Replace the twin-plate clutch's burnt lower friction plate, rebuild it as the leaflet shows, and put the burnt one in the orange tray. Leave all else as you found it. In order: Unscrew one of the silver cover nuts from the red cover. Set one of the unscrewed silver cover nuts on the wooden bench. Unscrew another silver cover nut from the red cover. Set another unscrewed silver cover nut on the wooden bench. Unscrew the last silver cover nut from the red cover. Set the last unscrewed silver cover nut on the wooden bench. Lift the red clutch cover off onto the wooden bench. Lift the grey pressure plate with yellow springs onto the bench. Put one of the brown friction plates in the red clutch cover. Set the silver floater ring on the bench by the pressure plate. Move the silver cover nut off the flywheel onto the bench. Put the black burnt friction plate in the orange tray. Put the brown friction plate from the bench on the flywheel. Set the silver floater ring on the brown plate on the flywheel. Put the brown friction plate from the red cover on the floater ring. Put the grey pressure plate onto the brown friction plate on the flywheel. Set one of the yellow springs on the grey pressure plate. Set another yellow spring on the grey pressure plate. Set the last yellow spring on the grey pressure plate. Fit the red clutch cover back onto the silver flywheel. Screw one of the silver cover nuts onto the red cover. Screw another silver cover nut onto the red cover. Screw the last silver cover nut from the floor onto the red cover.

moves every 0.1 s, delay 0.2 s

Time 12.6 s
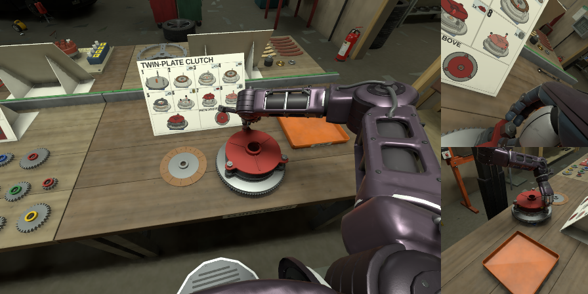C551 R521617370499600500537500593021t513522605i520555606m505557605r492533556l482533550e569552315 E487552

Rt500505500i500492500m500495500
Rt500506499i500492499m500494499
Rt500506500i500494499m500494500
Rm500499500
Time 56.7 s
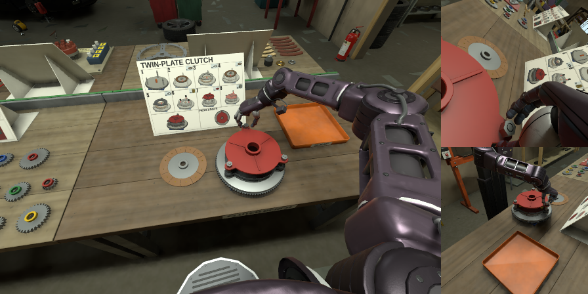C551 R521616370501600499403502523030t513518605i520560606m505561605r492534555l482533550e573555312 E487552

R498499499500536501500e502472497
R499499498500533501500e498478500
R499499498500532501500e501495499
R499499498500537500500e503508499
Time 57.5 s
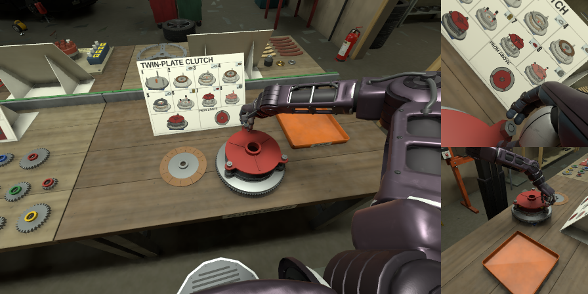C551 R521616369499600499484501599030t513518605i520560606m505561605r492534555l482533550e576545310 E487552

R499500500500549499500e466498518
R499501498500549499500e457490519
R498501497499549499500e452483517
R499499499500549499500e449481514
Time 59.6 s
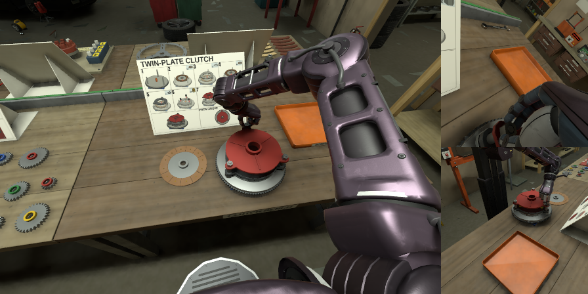C551 R521616370499600501591500541013t513526604i520551605m505552604r492534553l482533548e545537322 E487552

Rr500500498l500500498
hold
R499499499500498500500m500498499r500500498l500500498
R499499499500485500500e506491498
R500499499500469500500e517486495
R500499499500459500500r500501498l500501499e528490493
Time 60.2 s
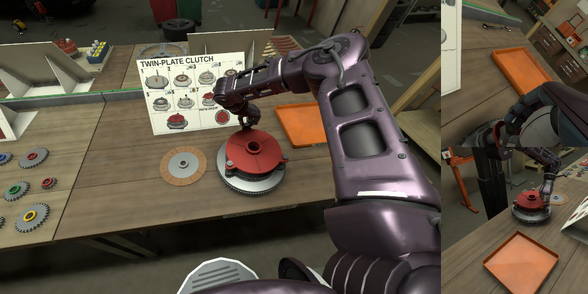C551 R521616370499600501587500548013t513527604i520551605m505552604r492534549l482533544e546536321 E487552

R499499499500456500500e540503491
R499499499500457500500e548517488
R499499498500457500500e551525485
R500499499500457500500e545521483
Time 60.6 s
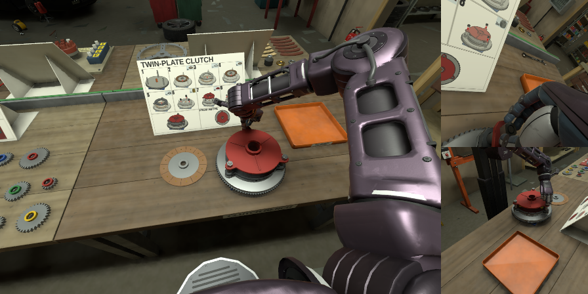C551 R521616370499600500552500586013t513527604i520551605m505551604r492534548l482534544e555534319 E487552

R499499499500457501500t500507498i499494498r499501499l500501499e536514483
R499499498500457501500e529509484
R499499498500458501500e522506487
R499500499500460500500e514504491
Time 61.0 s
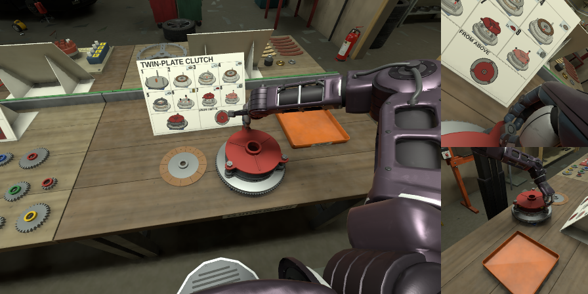C551 R521615370500600499485501599012t513527604i520552605m505552604r491535547l482535543e575543311 E487552

R499500499500463500500e507501495
R500499499500465500500
R500499499500467500500
R500499499500468500500
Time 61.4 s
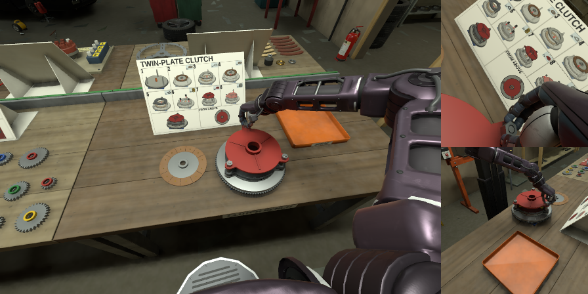C551 R521615370500600499437501578012t512527604i520551605m505552604r491535547l482535543e578544309 E487552

R500499499500465500500
R500499499500460501500
R499499499500457501500e481519511
R499499499500456500500e471514516
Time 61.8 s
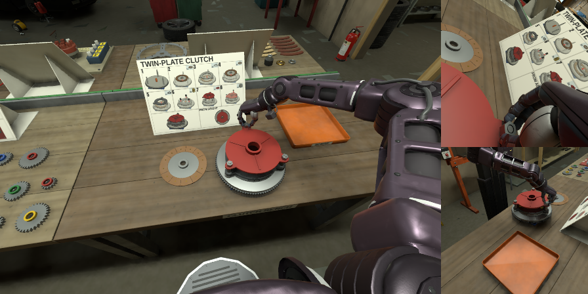C551 R521615370501600499411501545012t513527604i520552605m505552604r491535547l482535543e578549309 E487552

R499499499501456500500e464511518
R499499499500457500500e456510519
R499499498500468500500e463506514
hold
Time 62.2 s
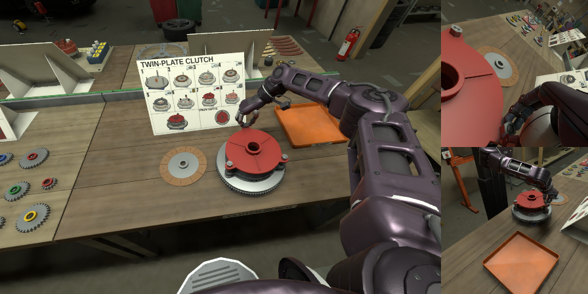C551 R521615370499600499402499478012t513527604i520552605m505551604r491535547l482535543e564557317 E487552

R499499498500496499500
hold
hold
Rt500504499i500496499m500499500r500501500
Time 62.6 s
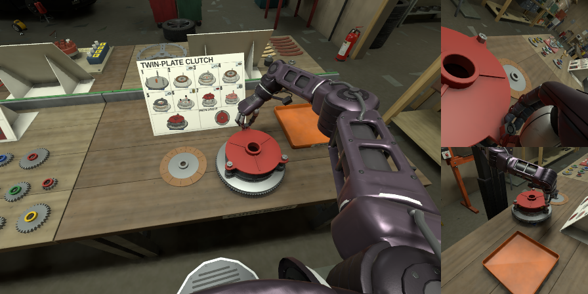C551 R521616370499600499406499465012t513527604i520552605m505551604r491535547l482535543e558558318 E487552

Rt500501500i500499500m500499500r500501500
Rt500499500i500502500m500502500r500499500
Rt500497500i499504500m500504500r500499500
Rt500494500i500508500m500507500r500499501l500500501
Rt500493500m500507501r500499503l500499503
Rt500495500
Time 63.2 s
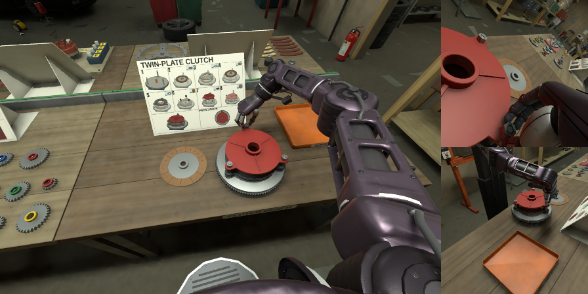C551 R521616370500600499406500465016t513525604i520554605m505553604r491535547l482535543e559558318 E487552

Rr500499505l501498504
Rr500500504l500500503
hold
Rr500500502l500500501
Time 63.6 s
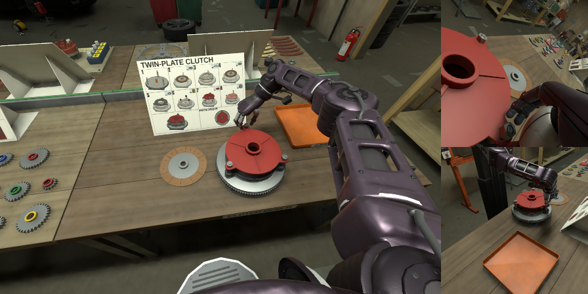C551 R521616370500600499406500465029t513519604i520560606m505560605r491534550l482534546e559558318 E487552

Rr500500502l501499502
Rr500500502
hold
R500499499500514499500
R500500499500532499500
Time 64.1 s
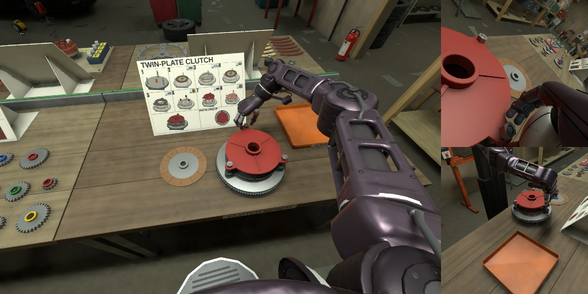C551 R521616370500600499406500465029t512518604i520560606m505560605r491534555l482533550e559558319 E487552

R500499499501544500500
R500499498501548500500e540485481
R498498498501546501500e530480484
R498499498500544501500
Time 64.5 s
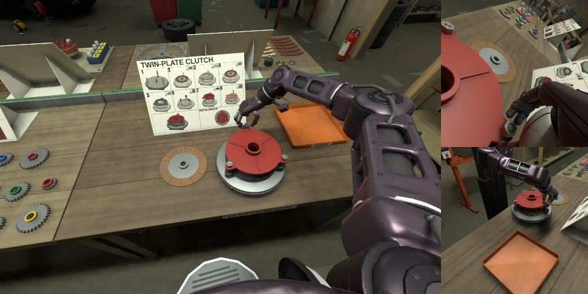C551 R521616370502600499402502518029t512518604i520560606m505560605r491534555l482533550e573554312 E487552

R498498499500540501500
R499498499500535501500
R499499498500532501500e499481499
R499499498500533500500e501497499
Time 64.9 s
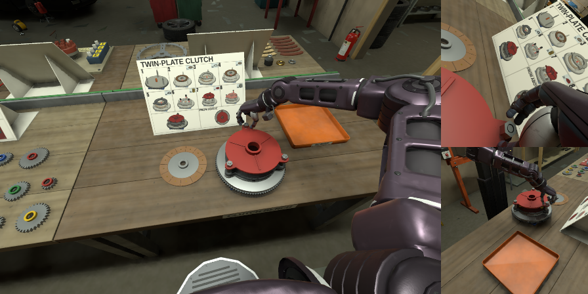C551 R521616370501600499423501564029t512518604i520560606m505560605r491534555l482533550e578547309 E487552

R499499499500538500500e501507500
R500499500501544500500
R499499500501547500500
R498499500501548500500
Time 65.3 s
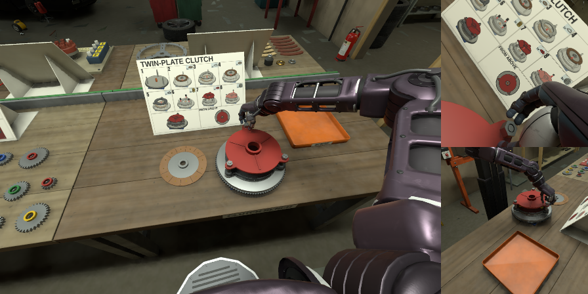C551 R521615369499600498463501593029t512518604i520560606m505560605r491534555l482533550e578544309 E487552

R498499500501548499500e470500517
R499500500500549499500e464494518
R499500499500548499500e458488518
R499500498499549499500e453483516
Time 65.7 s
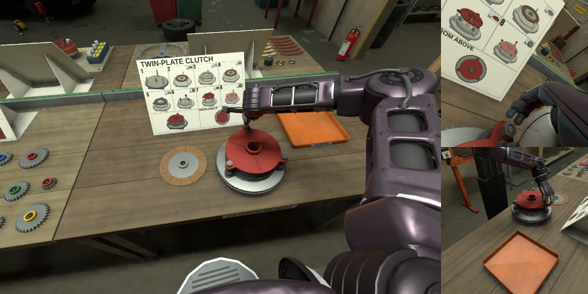C551 R521615370499600500529500596029t512518604i520560606m505560605r491534555l482533550e571546314 E487552

R500499499499549499500e447480514
R500499499500545499500e450482509
R499497499500528499500e468489504
Re487496501
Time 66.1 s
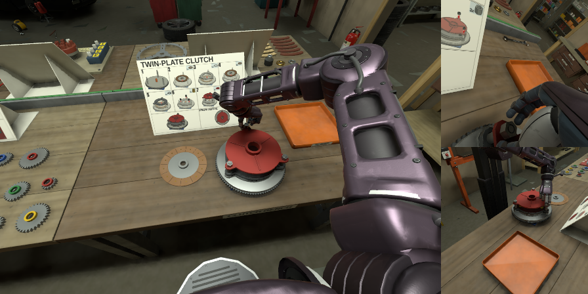C551 R521616370499600500583501556029t512518604i520560606m505560605r491534555l482533550e553540320 E487552

R500499499500502500500
hold
Ri500498500
Rt500509501i500494500m500496501
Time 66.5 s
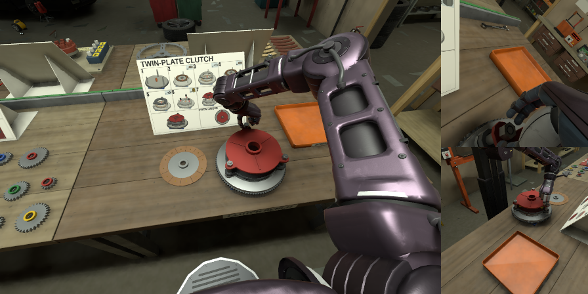C551 R521615370499600501591500541029t512518604i520560606m505560605r491534555l482533550e545537322 E487552

Ri500494500
Rt500504500i500494500m500495500
Rt500503500i500495500m500494500
Rt500505498i499498499m500498499
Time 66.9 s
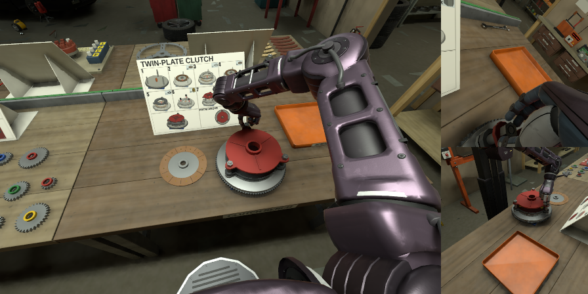C551 R521615370499600501591500541018t513525605i520554606m505556606r491534555l482533550e544537322 E487552

Rt501510497i499496498m500497498r500500498l500500498
Rt501511497
Rt501509498i500496499m500497499r500500497
Rl501500498
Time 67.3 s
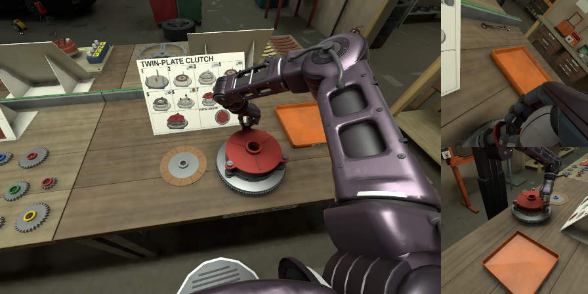C551 R521615370499600501591500541013t513527604i520552605m505553604r492534554l482533548e545537322 E487552

Rr500500498
Rr500500498l501500498
R500499499500496500500r500500498l500500498
R500499499500481500500e509489497
R500498499500466500500r500500498l500500498e519484494
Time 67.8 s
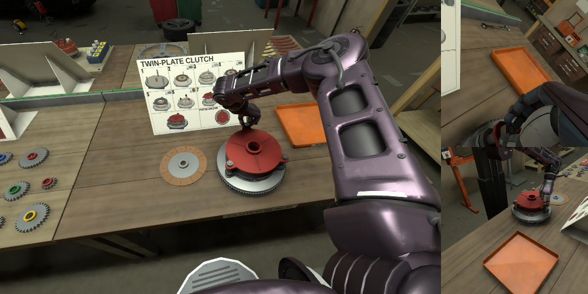C551 R521615370499600501590500543013t513527604i520551605m505553605r492534551l483533546e545537321 E487552

R500499498500458500500e530490492
R500499498500457500500t499509497r500501498l500501499e543506490
R500499499500456500500e550518487
R500499499500456500500e551525484
